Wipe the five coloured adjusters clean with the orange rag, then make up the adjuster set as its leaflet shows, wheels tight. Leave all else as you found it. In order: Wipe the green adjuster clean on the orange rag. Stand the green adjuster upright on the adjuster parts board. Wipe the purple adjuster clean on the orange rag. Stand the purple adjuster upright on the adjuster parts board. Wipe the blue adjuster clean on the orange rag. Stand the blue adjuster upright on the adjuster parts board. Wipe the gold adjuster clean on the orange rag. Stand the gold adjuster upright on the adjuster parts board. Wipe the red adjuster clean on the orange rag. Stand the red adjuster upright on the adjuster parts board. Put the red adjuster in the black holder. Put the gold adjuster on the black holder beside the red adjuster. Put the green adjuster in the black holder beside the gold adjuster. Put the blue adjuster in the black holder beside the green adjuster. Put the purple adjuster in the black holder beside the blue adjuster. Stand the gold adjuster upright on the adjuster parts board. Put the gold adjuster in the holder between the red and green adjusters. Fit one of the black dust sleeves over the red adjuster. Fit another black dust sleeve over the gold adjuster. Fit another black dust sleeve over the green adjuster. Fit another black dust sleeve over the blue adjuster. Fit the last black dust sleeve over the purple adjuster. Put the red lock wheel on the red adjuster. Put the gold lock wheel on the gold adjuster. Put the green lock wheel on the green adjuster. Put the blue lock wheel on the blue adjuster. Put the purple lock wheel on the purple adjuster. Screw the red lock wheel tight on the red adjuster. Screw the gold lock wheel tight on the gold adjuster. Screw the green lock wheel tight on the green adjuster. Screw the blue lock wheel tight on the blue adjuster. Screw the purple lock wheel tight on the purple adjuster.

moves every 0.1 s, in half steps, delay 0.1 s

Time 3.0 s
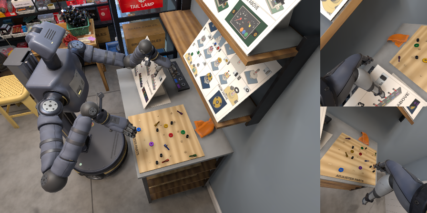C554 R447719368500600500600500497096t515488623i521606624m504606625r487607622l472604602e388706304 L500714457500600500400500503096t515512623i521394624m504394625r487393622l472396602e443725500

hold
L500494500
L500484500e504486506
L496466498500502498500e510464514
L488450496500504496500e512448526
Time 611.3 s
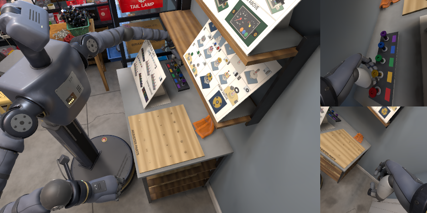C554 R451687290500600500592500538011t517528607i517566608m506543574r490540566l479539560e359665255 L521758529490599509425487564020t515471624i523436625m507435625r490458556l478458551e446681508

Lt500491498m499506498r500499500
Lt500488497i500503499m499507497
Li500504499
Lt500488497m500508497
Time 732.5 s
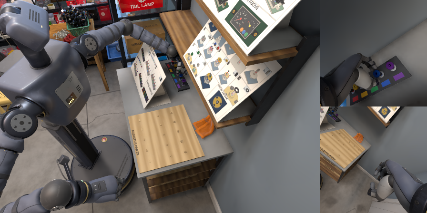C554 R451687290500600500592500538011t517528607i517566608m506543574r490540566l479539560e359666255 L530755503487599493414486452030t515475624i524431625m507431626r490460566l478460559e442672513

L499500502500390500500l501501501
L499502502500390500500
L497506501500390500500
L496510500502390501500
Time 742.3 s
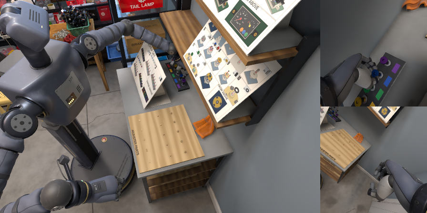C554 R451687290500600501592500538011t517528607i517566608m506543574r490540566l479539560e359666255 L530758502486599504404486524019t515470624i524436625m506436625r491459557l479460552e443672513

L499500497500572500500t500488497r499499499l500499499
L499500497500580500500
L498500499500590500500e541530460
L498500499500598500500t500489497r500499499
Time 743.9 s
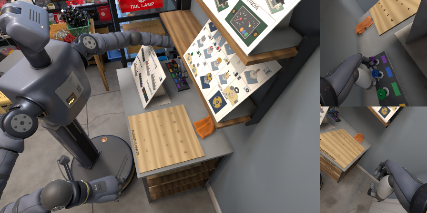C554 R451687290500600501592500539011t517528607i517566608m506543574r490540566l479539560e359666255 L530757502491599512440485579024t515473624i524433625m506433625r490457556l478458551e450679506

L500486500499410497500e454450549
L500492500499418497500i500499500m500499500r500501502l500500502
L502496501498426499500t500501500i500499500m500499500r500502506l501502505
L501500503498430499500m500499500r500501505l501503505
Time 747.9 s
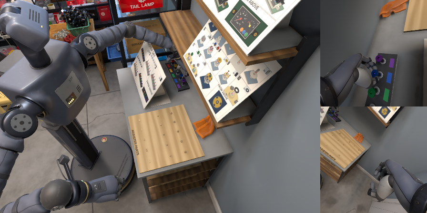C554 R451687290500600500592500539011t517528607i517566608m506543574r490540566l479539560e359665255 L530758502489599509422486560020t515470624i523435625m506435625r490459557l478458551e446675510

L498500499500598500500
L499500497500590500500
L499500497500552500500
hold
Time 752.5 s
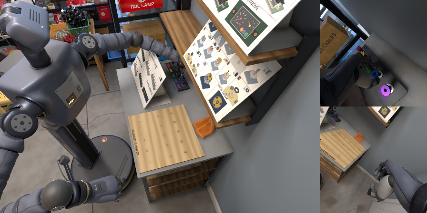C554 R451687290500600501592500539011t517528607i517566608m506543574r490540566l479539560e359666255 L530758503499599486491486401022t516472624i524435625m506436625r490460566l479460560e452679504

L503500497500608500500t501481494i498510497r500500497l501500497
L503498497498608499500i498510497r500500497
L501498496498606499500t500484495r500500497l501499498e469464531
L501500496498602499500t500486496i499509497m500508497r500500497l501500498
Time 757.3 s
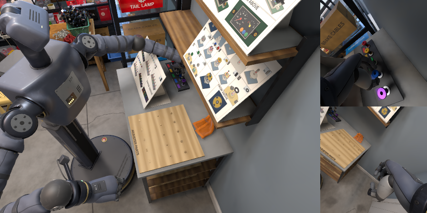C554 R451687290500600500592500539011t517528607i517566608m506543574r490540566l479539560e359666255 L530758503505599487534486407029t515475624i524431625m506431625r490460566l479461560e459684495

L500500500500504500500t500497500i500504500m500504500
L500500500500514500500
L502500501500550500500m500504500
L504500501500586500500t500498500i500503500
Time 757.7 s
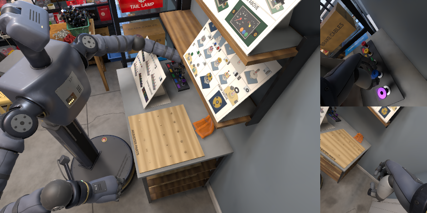C554 R451687290500600501592500538011t517528607i517566608m506543574r490540566l479539560e359666255 L530758503504599486526486405024t515473624i524434625m506434625r490460566l479461560e457683498

L502500501500604500500t501489498i499505499m500506498r500500499l500500499
L501498498500606500500t502476492i498511497m499512495r500500497l500500497e455460554
L501498498500608500500t503469488i498514495m499514493l501500497
L503500499498608499500t502475491i498512496m500513495r500500497
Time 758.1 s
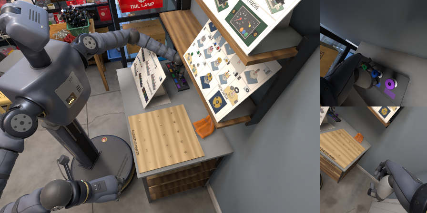C554 R451687290500600501592500539011t517528607i517566608m506543574r490540566l479539560e359665255 L530758503493599488454486412019t516470623i524436625m506435625r490460564l479461558e448676509

L501500496498606499500t501479493i498513496r500500497l501499497
L501498496498602499500t500482494i498511497m500511496
L501498498499592497500t500485495i498508498m500509497r500500497e486474516
L501500498499580497500t499489497i499506499m500507498r500500497l500500498
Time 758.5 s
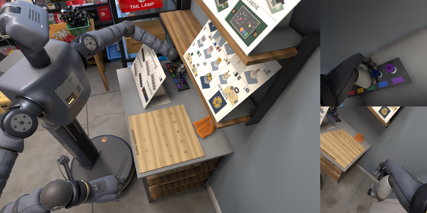C554 R451687290500600501592500539011t517528607i517566608m506543574r490540566l479539560e359665255 L530758502486599496406485468018t516469624i524436625m506436625r490460561l479460555e443670514

L501498498500572500500t499492498i499505499m501506499l500500498
L501500498500568500500t499494498i499504498m500505498r500499497l500500498
L499500497498568499500t499495499i499503499l500499498
L499500497498568499500t499496499i499502499m500503498l500499499
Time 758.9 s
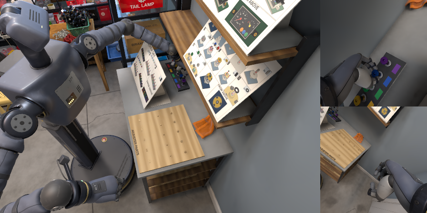C554 R451687290500600501592500538011t517528607i517566608m506543574r490540566l479539560e359666255 L530758502486599503403486520020t515471624i524436625m506436625r491459557l479460552e443671513

L499498497500572500500t499493499i499503500m500504499r499498500l500499500
L499500497500580500500t500490498i499504499r499498500l500499500
L498500499500590500500t500489497i499505499m500505499
L498500499502600501500t500491497i500504498r500499499
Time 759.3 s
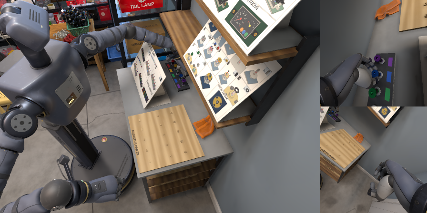C554 R451687290500600500592500538011t517528607i517566608m506543574r490540566l479539560e359666255 L530758502490599509428486568020t515471624i523436625m506436625r490457557l478458552e448678507

L498500499500586500500t499494498i500503499m501504498
L499500497500546500500
Lt499493498
L497498501502502501500t500490497i499504499m500505498
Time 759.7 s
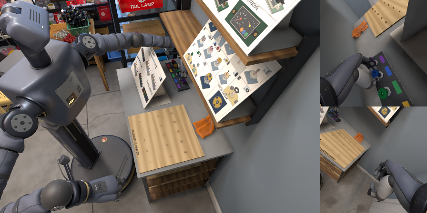C554 R451687290500600500592500538011t517528607i517566608m506543574r490540566l479539560e359666255 L530758502496599513467486593020t515471624i524436625m507436625r490457556l478458551e457681499

Lt500489497
Li499505499m499506498
hold
L500500500500498500500t500494499i499503499m500504499
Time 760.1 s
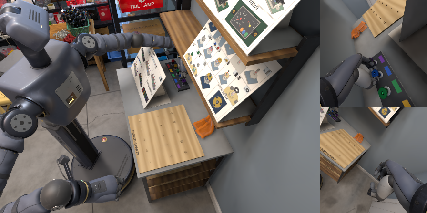C554 R451687290500600500592500539011t517528607i517566608m506543574r490540566l479539560e359666255 L530758502495599513468486594019t515470624i524437625m506436625r490457556l478458551e457681499

L500500500500492500500t500499500i500500499m501500500
L501498503500470500500t500501500i500498500m501498500e475488527
L501492503500434500500t500502500i500497500m500497500
L501488503500410500500t500503500i500497501m500497500
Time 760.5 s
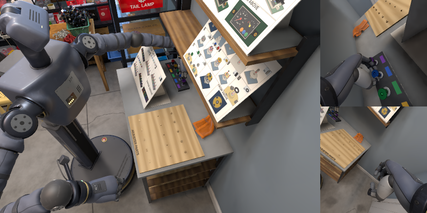C554 R451687290500600501592500539011t517528607i517566608m506543574r490540566l479539560e359666255 L530758502493599513453486587023t514472624i524435625m507434625r490457556l478458551e451679505

L500488500501408498500i500498500
L500490500499414497500i500498500m500498500r500501502l500501501
L500494500499422497500r500502504l501503503
L502500501498428499500r500502507l500502506
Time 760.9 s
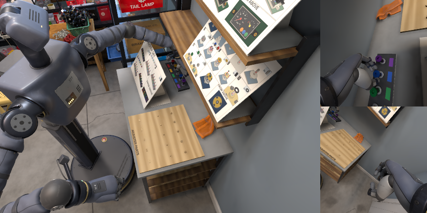C554 R451687290500600501592500539011t517528607i517566608m506543574r490540566l479539560e359666255 L530756502487599506410486541028t514475624i524432625m506431625r490458557l478459552e443671513

L502500501498432499500t501501500i500499500
L499500502500432500500l500500503
L499498502500428500500r500500502l501500502
L499498502500424500500r500500502
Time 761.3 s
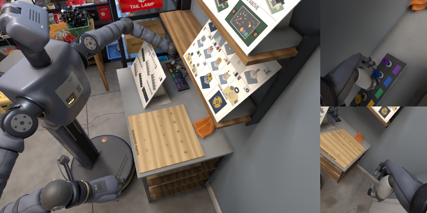C554 R451687290500600500592500538011t517528607i517566608m506543574r490540566l479539560e359666255 L530756502486599499401486493029t515475624i524431625m506431625r490459563l478461557e442669515

L501500503500416500500l500500502e514506490
L501500503500406500500l500500501
L501500503500398500500r500501501
L497502501500394500500
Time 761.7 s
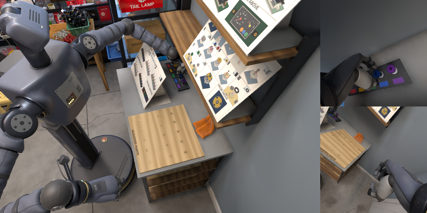C554 R451687290500600500592500538011t517528607i517566608m506543574r490540566l479539560e359666255 L530756503490599491425486435029t515475624i524431625m506431625r490459565l478461559e446672511

L497504501500392500500
L497506501500392500500
L497512501499392502500
L496514499499394502500e554532435
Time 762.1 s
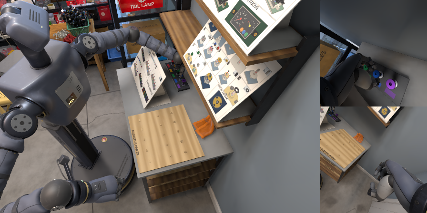C554 R451687290500600500592500538011t517528607i517566608m506543574r490540566l479539560e359666255 L530756503500599486493486401029t515475624i524431625m506431625r490460566l479461559e454680502

L495512496499426502500
hold
L498500499499494502500
hold
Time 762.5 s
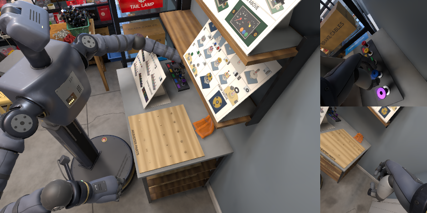C554 R451687290500600500592500538011t517528607i517566608m506543574r490540566l479539560e359666255 L530758503505599487534486407029t515475624i524431625m506431625r490460566l479461559e459683495

L500500500
hold
hold
hold
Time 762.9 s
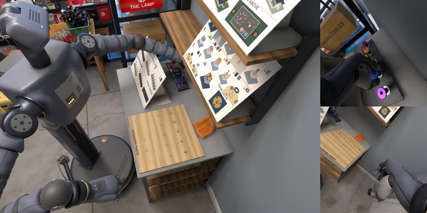C554 R451687290500600501592500539011t517528607i517566608m506543574r490540566l479539560e359666255 L530758503505599487534486407029t515475624i524431625m506431625r490460566l479461559e460683495

hold
hold
L500500500500504500500t500499500i500502500m500503500
L499500502500514500500t500496500i500504500m500505500
L501500503500550500500
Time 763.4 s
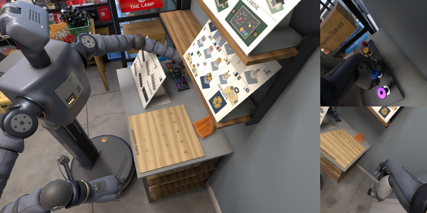C554 R451687290500600501592500538011t517528607i517566608m506543574r490540566l479539560e359666255 L530758503504599487530486406026t515474624i524433625m506433625r490460566l479461559e459682496

L502498501500586500500i500504500
L500498500500604500500t500496499i499502500m500503499
L501498498501608498500t501485496i499506498m499508497r500500498l500500498
L503500497500608500500t502475491i498511496m499513494r500500497l501500497
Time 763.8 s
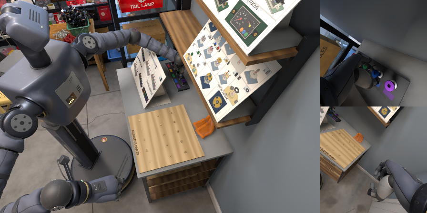C554 R451687290500600501592500539011t517528607i517566608m506543574r490540566l479539560e359666255 L530758503495599488462486408021t516472624i524436625m506435625r490460566l479461559e450677507

L503500497498608499500m499512495r500500497
L501498496498606499500t501479493m500512495r500500497l501499497e469462531
L500498496498604499500t500481494i499510497r500500497
L501498496498592499500t500482495i499509498m500511496r500500497l500500498
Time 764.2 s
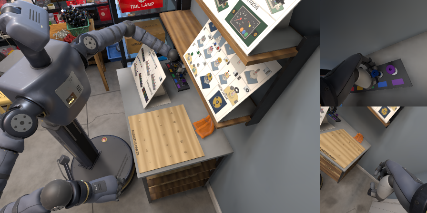C554 R451687290500600501592500538011t517528607i517566608m506543574r490540566l479539560e359665255 L530758502486599495409486462019t516470624i523436625m506436625r490460562l479460555e444670513

L501498498498578499500t500485496i499507498m500509497r500500497l500500498
L501498498498568499500t499487497i499505499m500507498l500500498
L501500498499564497500t499490497i499504499m500506498r500499497l500499498
L498500499501564498500t499492497i500503499m500505498l500499498
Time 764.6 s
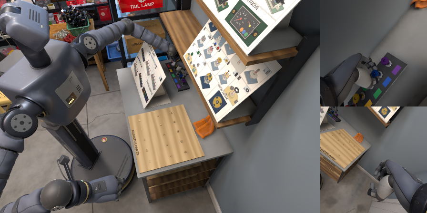C554 R451687290500600501592500538011t517528607i517566608m506543574r490540566l479539560e359665255 L530758502486599502402486513020t515471624i524436625m506436625r490460558l479460553e443670514

L498500499500566500500t500493498i500502499
L501500498499572502500t499495499i500501500m500504499r499499499l500499499
L499500497500582500500t500494499i499502500m500505499r499498500
L497500497500592500500t500489497i499504499m500507498
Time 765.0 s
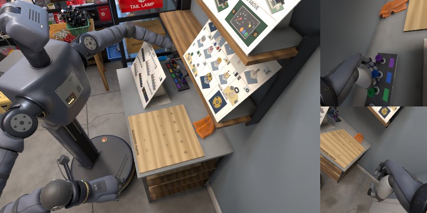C554 R451687290500600500592500538011t517528607i517566608m506543574r490540566l479539560e359665255 L530758502489599509422486561021t515472624i524436625m506435625r490459557l478458551e446676510

L496500499502602501500t500488496i499505498r500498499
L498500499500588500500t500488497
L498500499500548500500t500489497i500504499
Lt500488497i500505499m499508497
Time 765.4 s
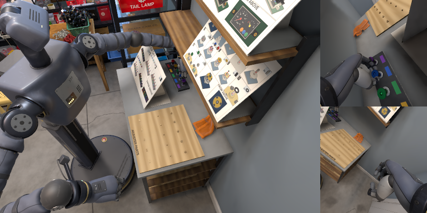C554 R451687290500600500592500538011t517528607i517566608m506543574r490540566l479539560e359665255 L530758502496599513467487593020t515471624i524437625m507436626r490457556l478458551e456681499

Lt500490498i500504500
Lt499492499i499503500m500506498
hold
Lt499494498i499502499m500505498
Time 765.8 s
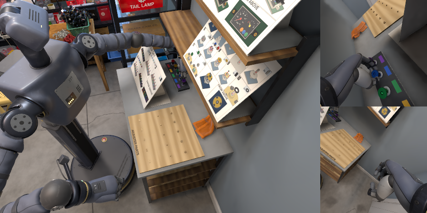C554 R451687290500600500592500539011t517528607i517566608m506543574r490540566l479539560e359665255 L529758502496599513467486594020t515472625i524437625m506436625r490457556l478458551e457681499

Lt500495499i500501500m500504499r500501501l500500501
L500500500t500496499i500500499r500501502l501501502
L500500500500498500500t500497500i500500499m500502500l500501501
L500500500500494500500t500499500i500501500m500501500r500499499l500500499
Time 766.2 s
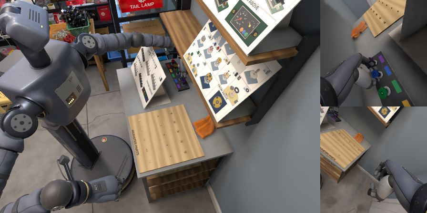C554 R451687290500600500592500539011t517528607i517566608m506543574r490540566l479539560e359665255 L529758502496599513467486593021t515472625i524436625m506436626r490458558l478459552e457681499

L502500501500474500500t500501500i500499501m500499500r500499498
L501494503500436500500t500502500i500498501m500497500
L501488503500410500500t500503500i500496500m500496500
L499486502499408497500t500503500i500496500
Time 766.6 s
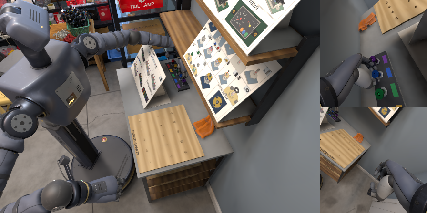C554 R451687290500600501592500539011t517528607i517566608m506543574r490540566l479539560e359665255 L530757503490599511433485573026t515475625i524434626m506433626r490457556l478459551e448678508

L500490500499414497500r500501502l500500502
L503494499498422499500t500501500i500498500r500502506l501501503
L503498499498428499500r500501505l501502506
L502500501500432500500t500499500m500499499l501501503
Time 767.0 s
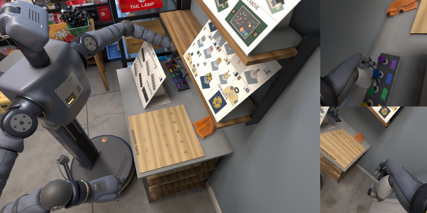C554 R451687290500600501592500539011t517528607i517566608m506543574r490540566l479539560e359665255 L530756502486599504404486524030t515477625i524431626m506431626r490459561l478460554e442671514

L499500502500432500500r500500502
L499500502500430500500r500500502l500500502
L499498502500426500500
L501498503500416500500r500500502
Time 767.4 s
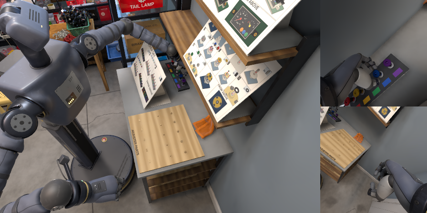C554 R451687290500600500592500538011t517528607i517566608m506543574r490540566l479539560e359665255 L529756502486599496404486474030t515476625i524431625m506430625r490459563l478460557e442670514

L501500503500406500500l500500502e521514484
L499500502500398500500
L499498502500394500500r500501501
L497504501500392500500
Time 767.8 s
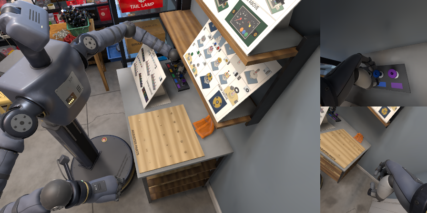C554 R451687290500600500592500538011t517528607i517566608m506543574r490540566l479539560e359666255 L530756503493599488445486418030t515476625i524431626m506430625r490459565l478460559e447674510

L497508501500392500500r500501501
L497512501502392501500
L496514499499392502500
L495512496499422502500
